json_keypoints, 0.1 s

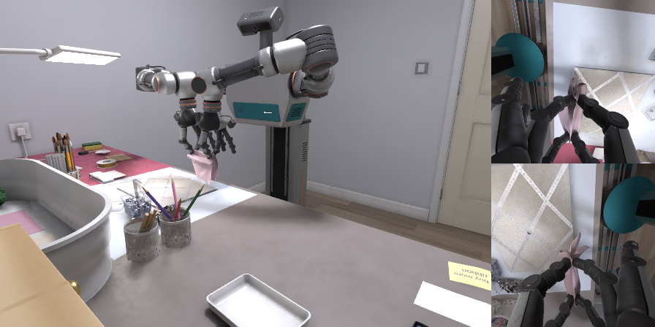R 490 12 131, -2 9 -100, -100 0 2, 0, tips 0 -11 145, 23 84 143, 0 6 146, -23 77 145. L 490 111 130, -2 -8 -100, 100 0 -2, 0, tips 0 14 145, 23 -82 144, 0 -3 146, -23 -77 145. Base. Camera 1162 865 373, -72 -64 -27, -66 75 -1
{"right": {"points": [491.7, 1.6, 250.1, 499.8, 11.8, 130.4, 479.8, 11.9, 130.7], "thumb": [0.0, -11.2, 144.8], "index": [23.0, 83.7, 143.3], "middle": [0.0, 5.5, 145.9], "ring": [-23.0, 77.1, 144.7]}, "left": {"points": [491.9, 120.1, 249.2, 499.7, 110.6, 129.4, 479.7, 110.5, 129.7], "thumb": [0.0, 14.4, 144.8], "index": [23.0, -82.2, 143.8], "middle": [0.0, -2.7, 145.6], "ring": [-23.0, -77.4, 145.0]}, "base": [0.0, 0.0, 0.000]}

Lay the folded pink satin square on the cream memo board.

{"right": {"points": [491.3, 2.3, 250.1, 499.4, 12.2, 130.3, 479.4, 12.3, 130.7], "thumb": [0.0, 16.6, 128.5], "index": [23.0, 87.9, 139.9], "middle": [0.0, -32.3, 118.0], "ring": [-23.0, 77.7, 144.9]}, "left": {"points": [491.5, 121.6, 249.4, 499.4, 112.0, 129.6, 479.4, 112.0, 130.0], "thumb": [0.0, -13.5, 129.9], "index": [23.0, -82.0, 143.9], "middle": [0.0, 34.0, 118.0], "ring": [-23.0, -78.2, 144.9]}, "base": [-0.1, -32.9, 0.000]}
